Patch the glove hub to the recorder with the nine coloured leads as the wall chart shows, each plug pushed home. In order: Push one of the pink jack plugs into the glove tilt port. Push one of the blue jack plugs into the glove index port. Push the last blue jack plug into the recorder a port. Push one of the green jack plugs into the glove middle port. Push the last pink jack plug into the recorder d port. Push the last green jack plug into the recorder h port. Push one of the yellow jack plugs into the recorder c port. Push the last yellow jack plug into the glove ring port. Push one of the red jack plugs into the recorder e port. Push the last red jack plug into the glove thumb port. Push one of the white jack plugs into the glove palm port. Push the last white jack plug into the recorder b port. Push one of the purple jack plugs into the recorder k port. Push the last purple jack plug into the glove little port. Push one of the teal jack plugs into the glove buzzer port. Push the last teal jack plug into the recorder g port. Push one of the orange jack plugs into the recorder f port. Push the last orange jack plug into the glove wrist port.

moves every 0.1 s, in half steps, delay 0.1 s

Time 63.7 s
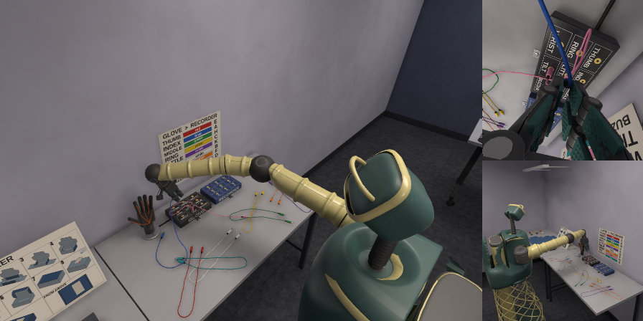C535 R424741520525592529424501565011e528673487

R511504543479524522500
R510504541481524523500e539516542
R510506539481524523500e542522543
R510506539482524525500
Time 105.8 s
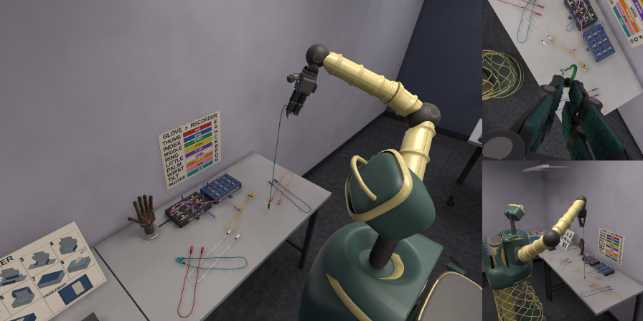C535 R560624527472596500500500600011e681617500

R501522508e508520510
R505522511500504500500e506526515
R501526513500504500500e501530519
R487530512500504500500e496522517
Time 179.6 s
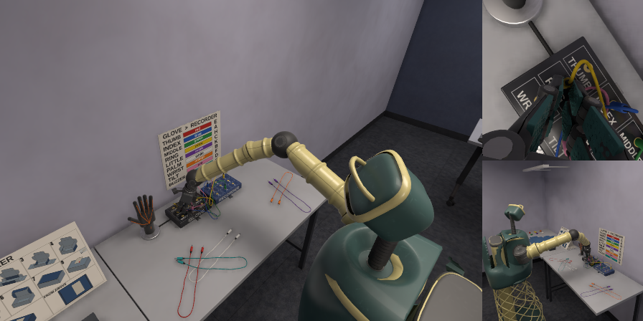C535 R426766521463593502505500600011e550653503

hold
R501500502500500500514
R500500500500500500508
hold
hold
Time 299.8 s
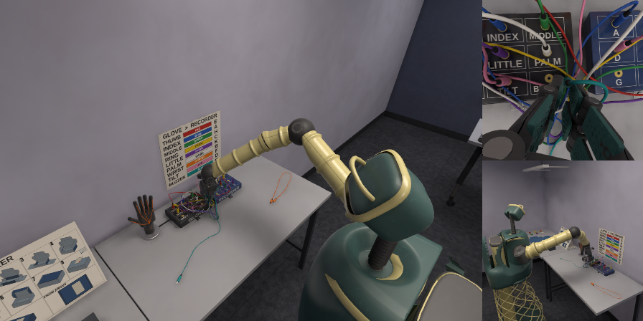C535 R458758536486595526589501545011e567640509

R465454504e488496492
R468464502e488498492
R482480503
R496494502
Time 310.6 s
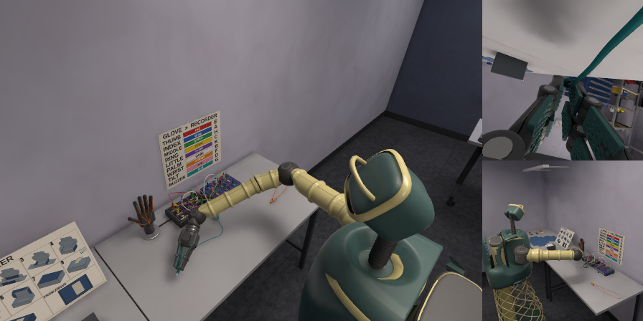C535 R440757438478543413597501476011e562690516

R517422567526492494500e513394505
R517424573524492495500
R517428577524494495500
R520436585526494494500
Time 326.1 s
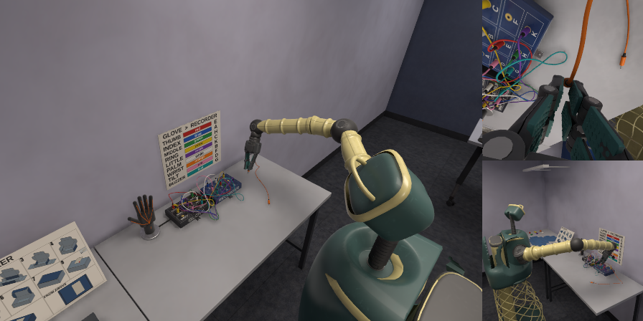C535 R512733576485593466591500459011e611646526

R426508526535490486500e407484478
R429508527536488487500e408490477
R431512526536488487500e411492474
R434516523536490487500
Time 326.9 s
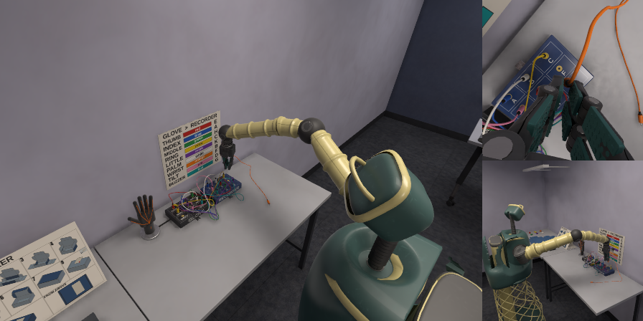C535 R485742585505598517597500474011e576643515

R499578498520494496500e474514494
R501568497509496496500e482524499
R501548497
R502530499
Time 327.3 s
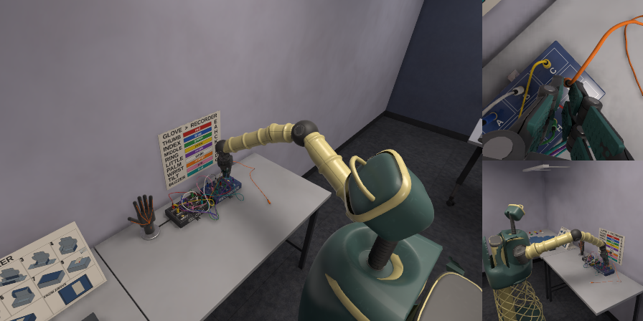C535 R484757585507595529597499478011e571647515

hold
R501504497
hold
hold
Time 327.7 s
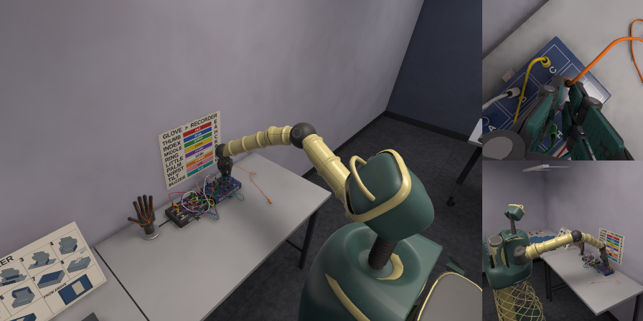C535 R484760585507595529597500478011e571648515

hold
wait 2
R502498499
hold
R500498500
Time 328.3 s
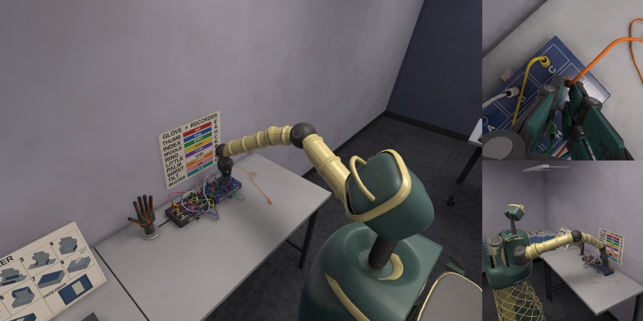C535 R485760586507595529597500478011e571648515

hold
hold
R500506500
R498512501
R498514501
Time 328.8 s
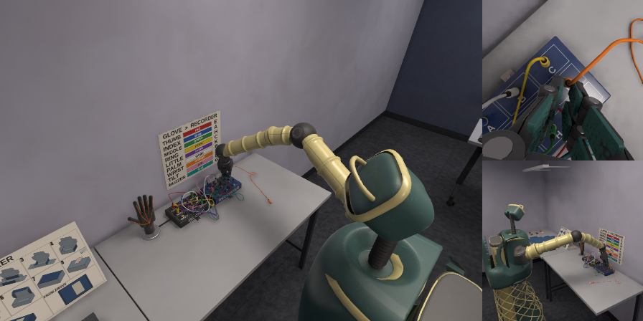C535 R485761586507595529597500478011e570649515

R500512500
R502510499
R501508497
R499508498
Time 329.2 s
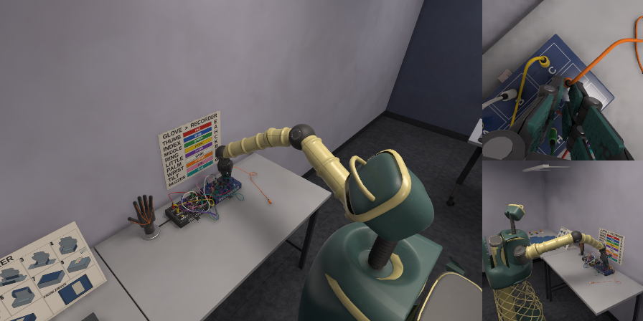C535 R485763586507595529597500478011e570650515

R499506498
R500504500
hold
hold
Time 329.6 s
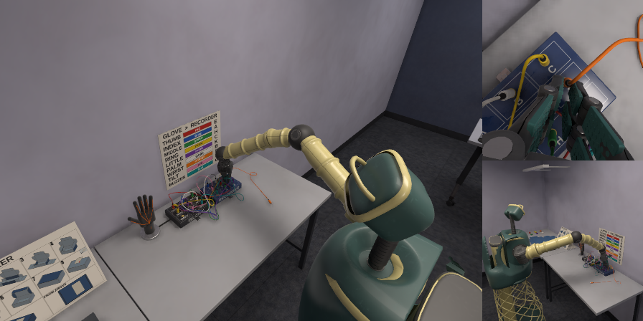C535 R485764586507595529597500478011e570651515

hold
R500508500
R500514500
R500520500
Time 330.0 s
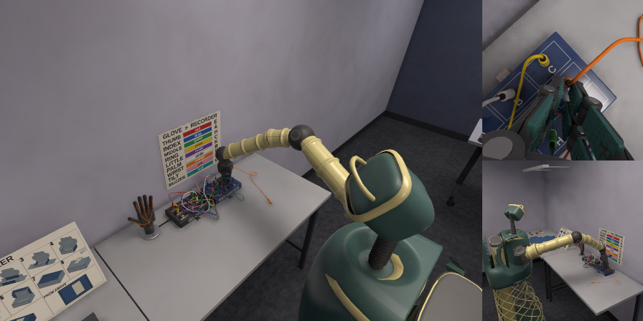C535 R485765586507595529597500478011e569651515

R500520500
R500522500
R500524500498500501500
hold
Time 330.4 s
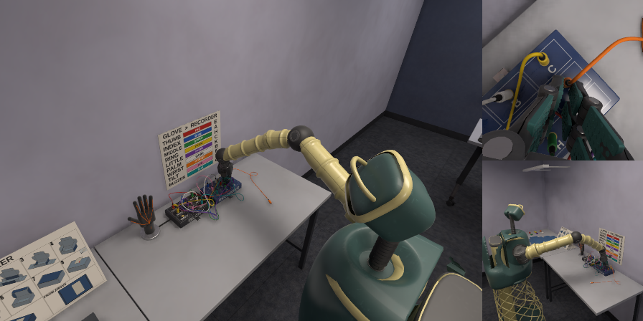C535 R485767586507595530597500477011e569652515

R502516499
R502506499
R500498500e508502503
R500496500
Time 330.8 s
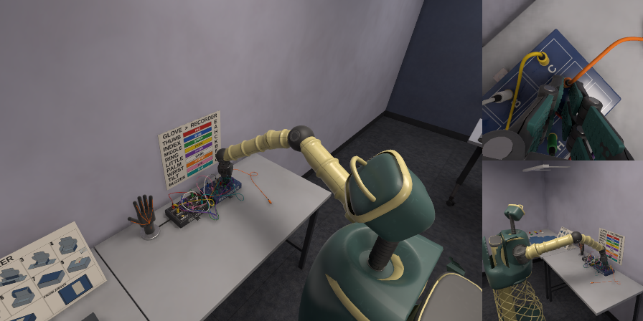C535 R485767586506595529597500478011e570652515

hold
hold
R500496500502500499515
R500496500502500499511
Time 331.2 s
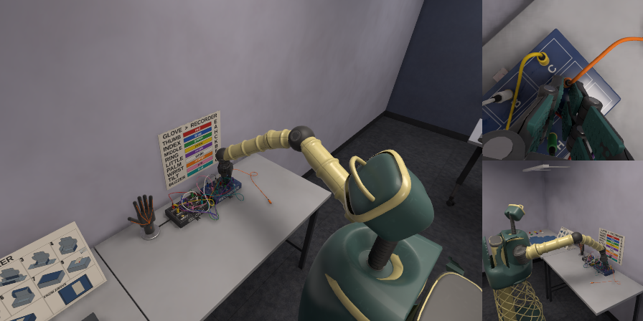C535 R485767586507596529597500478011e570652516

hold
R499500498
R499494498
R499480498
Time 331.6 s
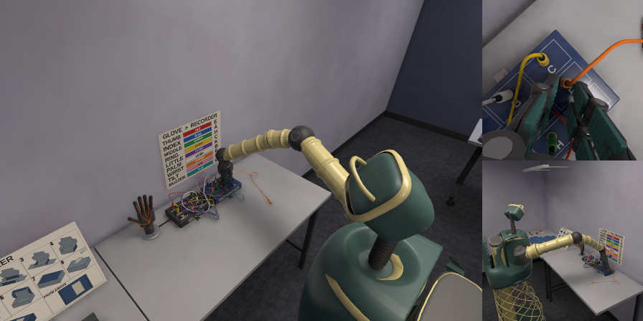C535 R485766586507595529597500478022e570651515

R500458500
R500434500
R501418497496500502500e523458497
R504410498492498501500e533462502
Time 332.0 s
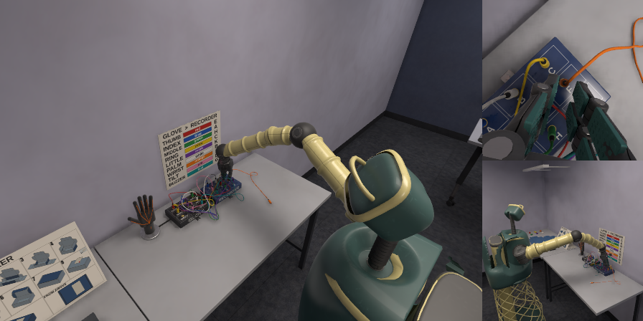C535 R485755586506595529597500478022e573644514

R512422497486494502512e543476510
R523440493476488504500
R539460488468486507500
R555480482464486506500
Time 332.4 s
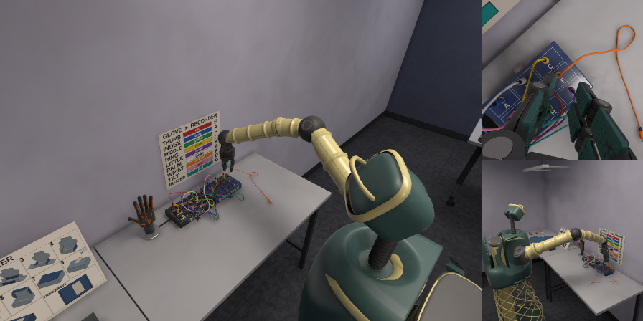C535 R489739585503599516599500484034e585640518

R565492475463484504500
R569494474462484503500
R571494473464486502500e569526526
R573496472463486500500e564532524
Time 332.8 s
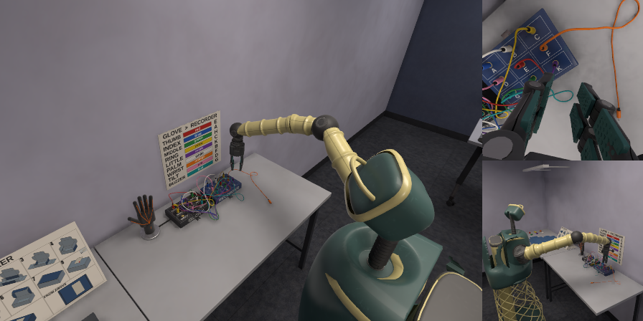C535 R505737579499599486600501497034e601644524

R573496472463484500508
R572496475462484498500
R572498475462486496500
R571504473462486496500
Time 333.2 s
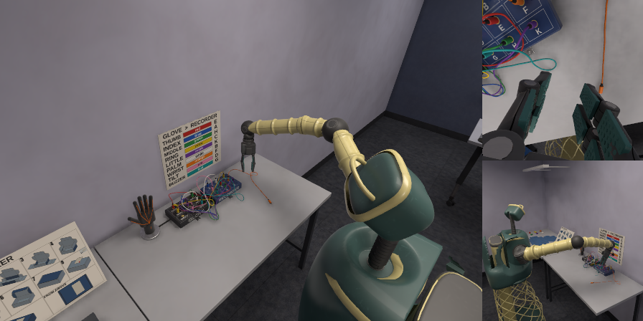C535 R519736574502593464600501507042e612649527

R571520473464484496500e525542513
R567540474463484494500e512556514
R567558474462484492500e503564514
R567570474464484491500
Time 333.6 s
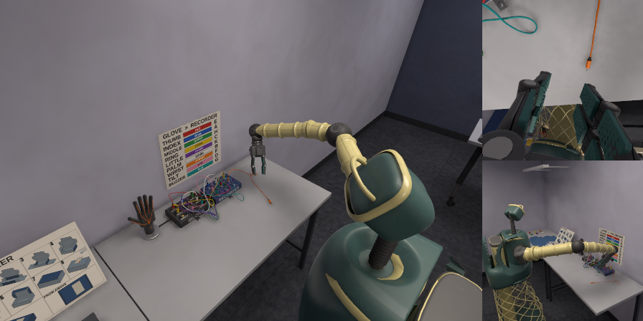C535 R536743568512578438598501520042e616660530

R564574478466484490500
R556576479466484490500
R543572484468486490500
R530568488472488490500
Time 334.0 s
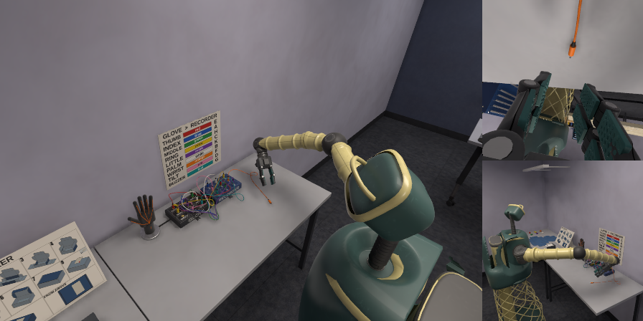C535 R548758564524561424595501530042e611675532

R518556492480490493500e464566497
R508536494e478540500
R503518497499498498500
R499504498
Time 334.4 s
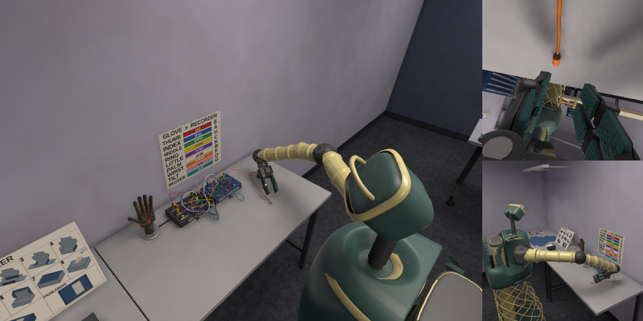C535 R552769564530550419594501535042e606684532

hold
hold
hold
R493508488500498500500
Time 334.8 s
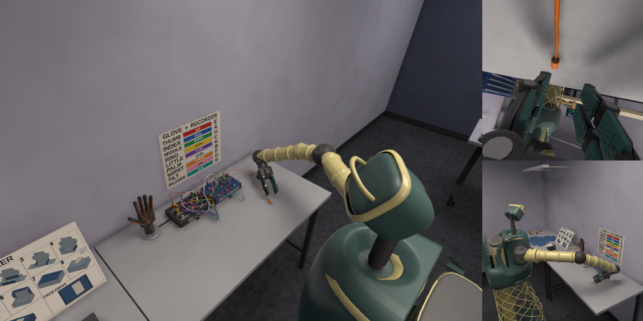C535 R551769564531550419593500536042e605684532

R486518477
R485522474500496500500
R486520477
R493520479
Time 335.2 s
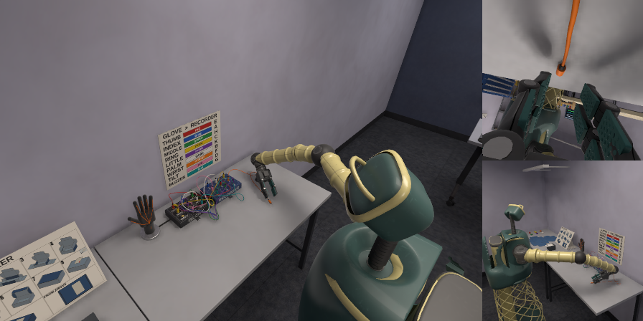C535 R548774559533550420593501538042e603685531

R499518483e507508501
R500514489e507510501
R500510496
hold
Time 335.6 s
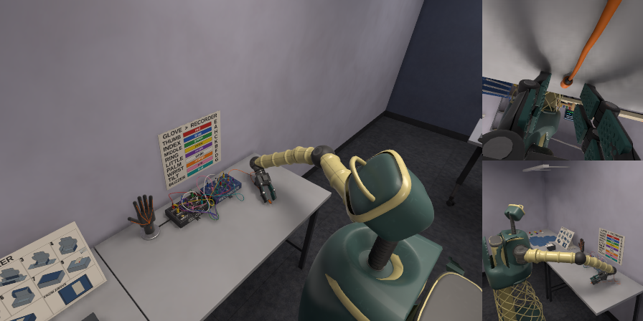C535 R548776556532550420593501538042e604687531

hold
R500502500
R499498503
R499500503
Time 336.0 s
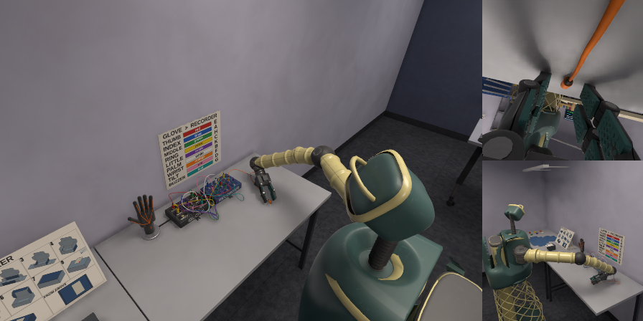C535 R548776556532550420593501538042e604687531

R500502500
hold
R499504498500500500490
R499504498500500500490
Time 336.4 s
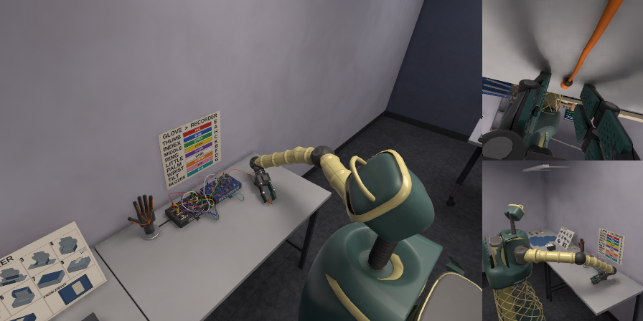C535 R548776557532550420593501538040e604687531

R499504498500500500490
R502504499500500500490
R502504499502500499490
R501504497502500499476
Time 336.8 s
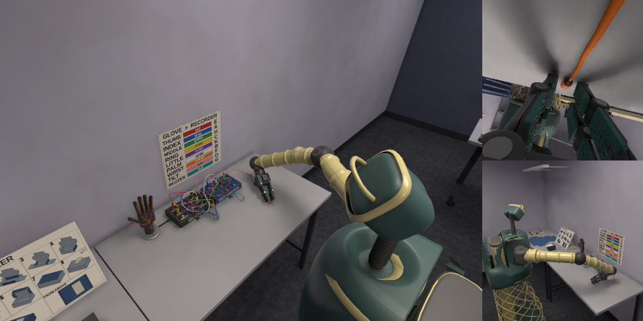C535 R548776557532550420593501538019e604687531

hold
R504504500
hold
hold
R504496500
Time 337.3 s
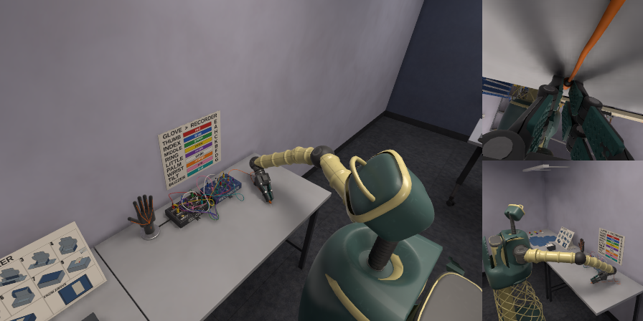C535 R548776557532550420593501538011e604687531

R504486500
R499464498503500501500
R491438495508498503500
R480422489513496505500e529434501
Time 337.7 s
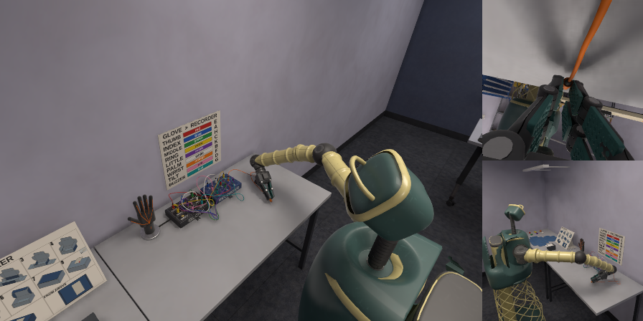C535 R548769556532553421592500538011e607680532

R466416481521494509500e532422498
R452418479523492510500e520418492
R439422473523492510500e506426489
R431428470522494511500e494438490
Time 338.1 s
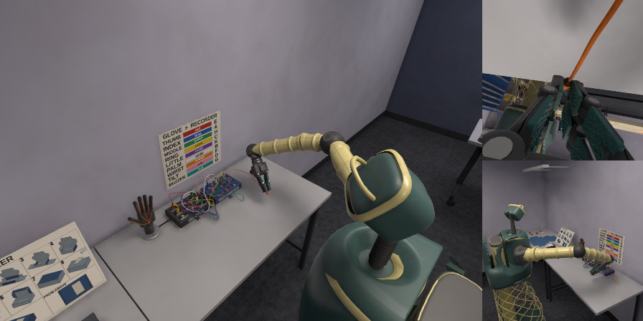C535 R536749551532569435590500544011e611663531

R430432471520494511500e490442487
R428436471520494511500e483446485
R424440468522494512500e481448484
R416452465522494512500
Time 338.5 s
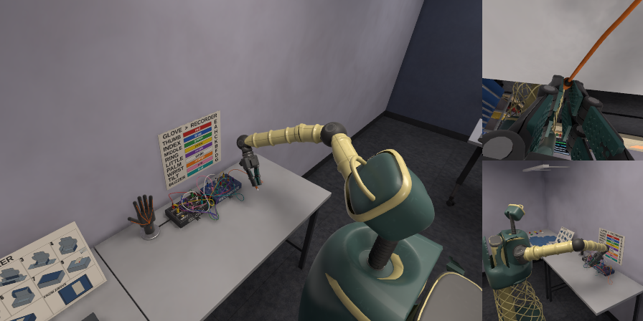C535 R522737545529580447588500548011e608650527

R411468463523492514500
R409486462526492515500e456466481
R409498464526492515500e458476483
R410502466527492517500e456478481
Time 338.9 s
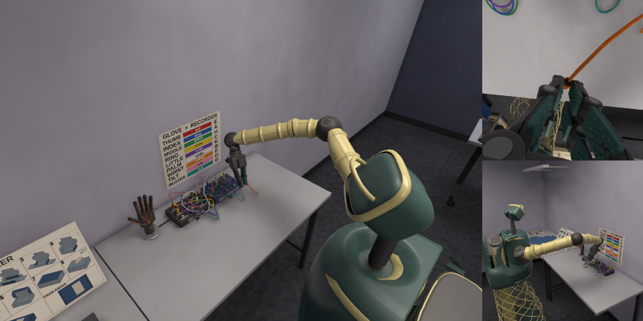C535 R502733537522591465585500553011e598643523

R409504464525492518500e453478480
R409506462525492518500e452478479
R409506464525494518500e451480477
R409506464525492518500e450480473
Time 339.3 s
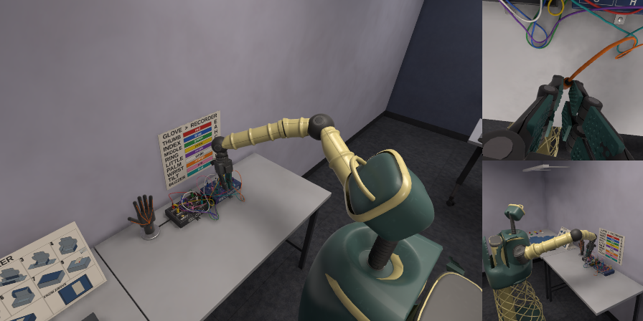C535 R482734528512598484581500558011e586638518

R410506466525492518500e447482472
R408506466525492520500e445484471
R408506465524492521500e446484468
R408506466524492521500e445486466
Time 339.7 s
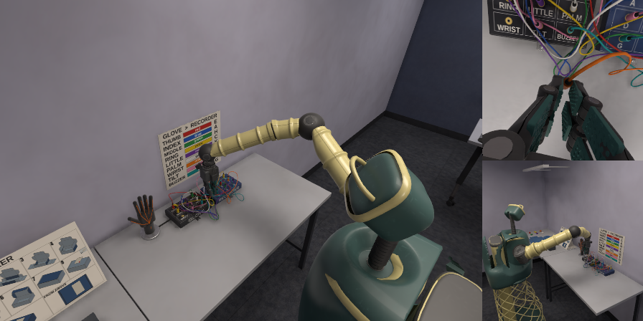C535 R462735521499600502577500563011e574635511

R408508466524492521500e442488463
R412510469524492521500e444490463
R417512471524492521500
R428522473522492521500
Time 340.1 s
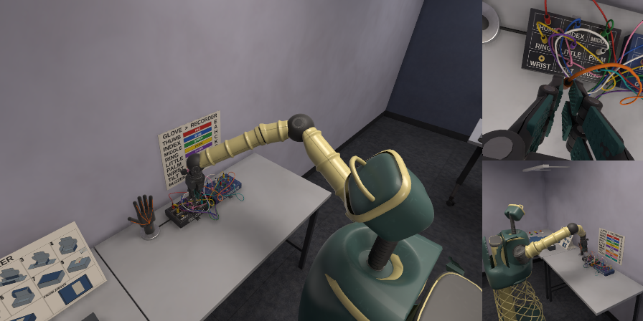C535 R440738513481596521573500568011e560632502

R446536479522492521500
R465554488522492521500e468498474
R483568496519492520500e470504480
R496574500513494516500e472510484
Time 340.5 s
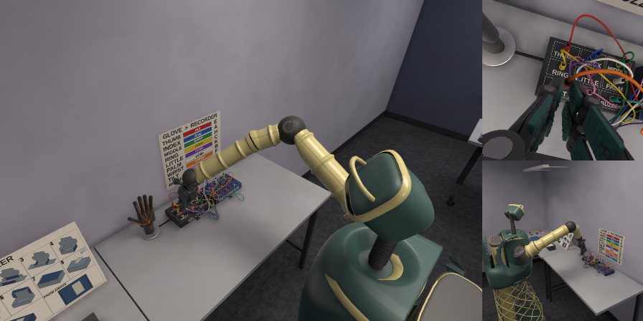C535 R433748510467589532569500572011e552632495

R501566502508498508500e477518490
R503552501e481522495
R503534501e488516498
R502518499e496510502
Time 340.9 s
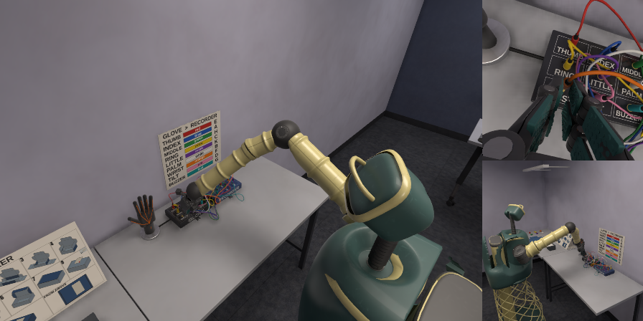C535 R433760510464587534568500573011e547636494

hold
hold
R500500500
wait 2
R500506500501498502500
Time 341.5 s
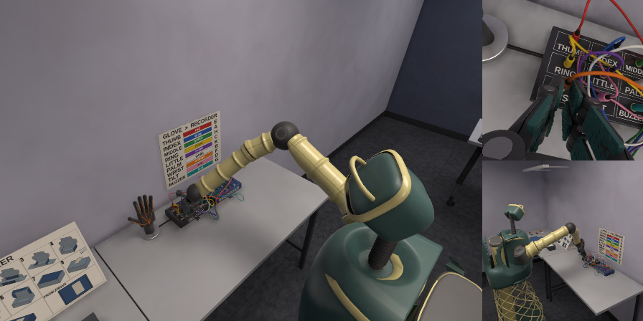C535 R433761510464587534569500573011e547637494

R498512501
R498514501500500500500
R498510501
R500510500
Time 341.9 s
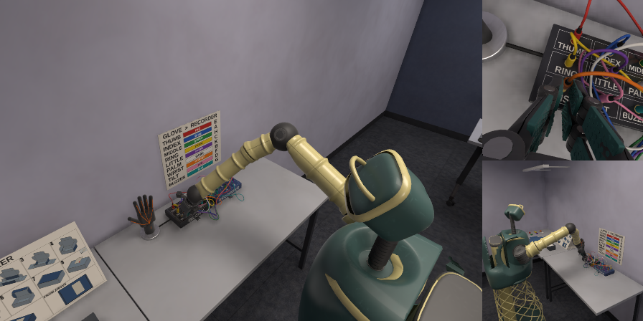C535 R432764510463587534568500573011e546638494

R502508499
R502508499
R500506500
R500506500
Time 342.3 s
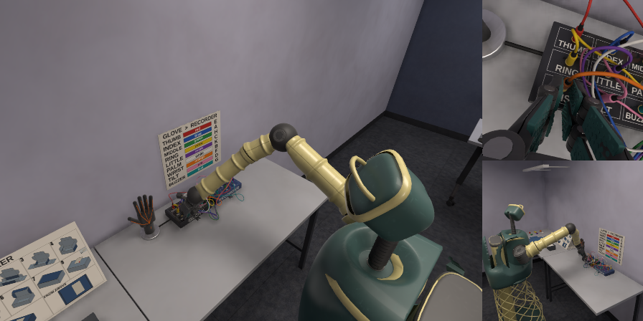C535 R433765510463586534568500573011e546639494

hold
hold
hold
R502508499
R502516499
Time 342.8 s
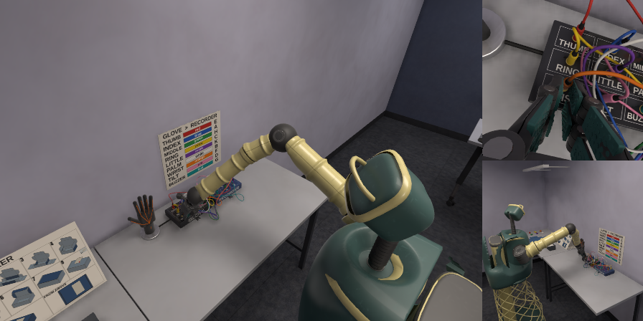C535 R433766510463586534568500573011e545639494

R502520499
R502520499
R502522499
R500524500
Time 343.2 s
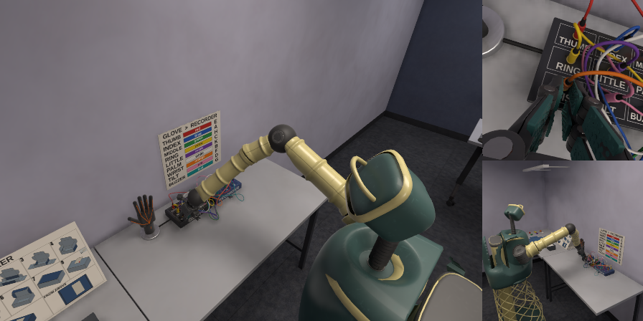C535 R433767510463586535568500573011e544640493

hold
R500522500
R500514500
R500504500e504504505
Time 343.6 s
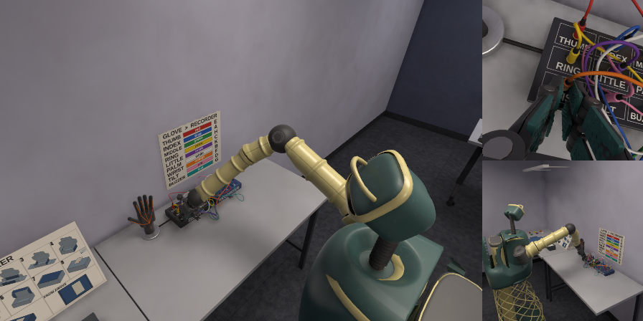C535 R433767510463586534568500573011e544640493

R500502500e505506507
hold
hold
R500502500500500500514
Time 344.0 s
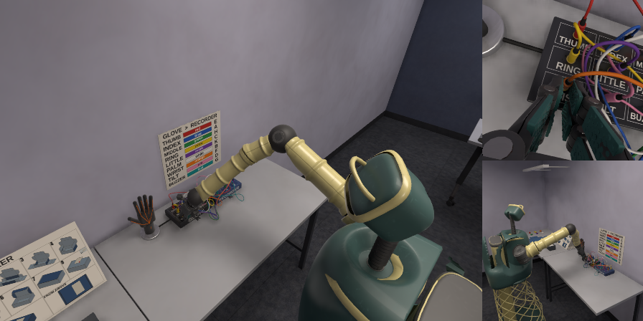C535 R433767510463586534568500573011e545640494

R500502500500500500508
hold
hold
R500502500499500498500
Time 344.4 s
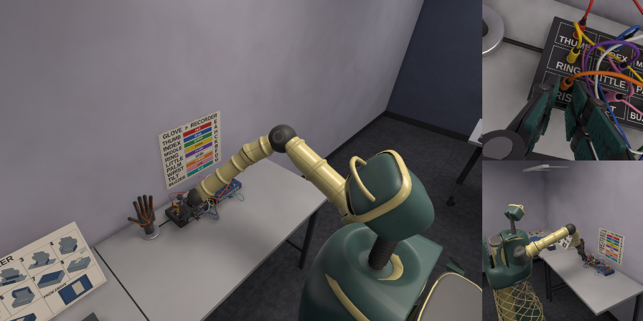C535 R433767510463587534568500573019e545640494

R498496501491500489500
R498490501481500480500
R496484502477500475500
R496484502475500476500
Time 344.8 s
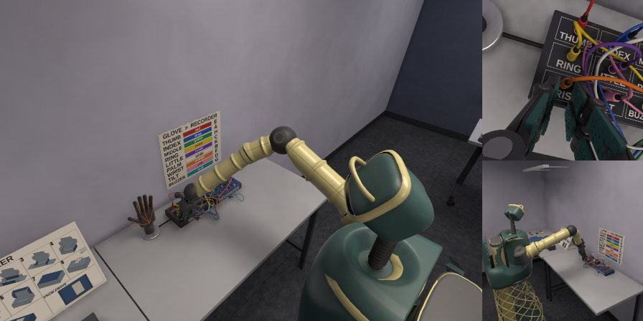C535 R433765510475594524568499573019e547646498

R496484502475500476500
R496486502477500477500
R497492499486500486500
R499496498496500495500
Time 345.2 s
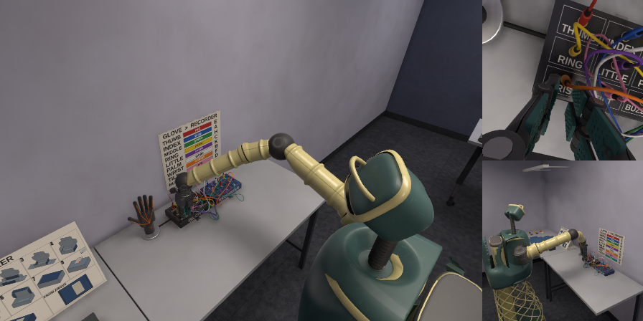C535 R432763511491599508568501573019e546654500

hold
hold
R500502500500500500481
hold
